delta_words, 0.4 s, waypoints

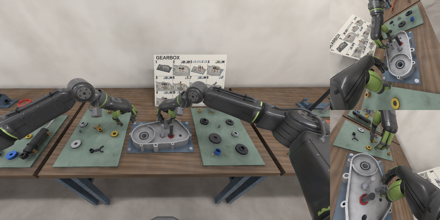R 3 466 423, -6 100 -2, -87 -5 49, 22, tips 15 28 124, 24 65 125, 7 65 125, -10 40 66, -21 39 60. L -169 436 390, 0 100 0, -86 0 -51, 34, tips 15 -22 124, 24 -71 125, 6 -71 125, -10 -40 66, -22 -39 59. Base. Head 0 43. Camera 543, 0 68 73, 100 0 0

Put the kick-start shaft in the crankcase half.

R up 6 tipaway 0 open 6t500497500i500503500m500503500r500500501l500500500 L right 0 open 1t500500500m500500500r500500500l500500500 B500500500 E501500
